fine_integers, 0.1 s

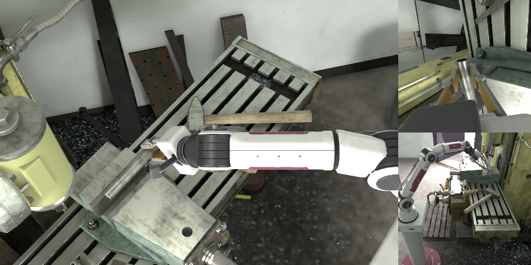R 709 324 1191, 73 -1 -69, -69 0 -73, 28. Camera 188 714 2173, 39 -42 -82, -79 -62 -6
70862,32415,119075,-17440,17501,-7650,2831

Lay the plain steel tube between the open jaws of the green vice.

70865,32411,117275,-17629,17732,-7330,136
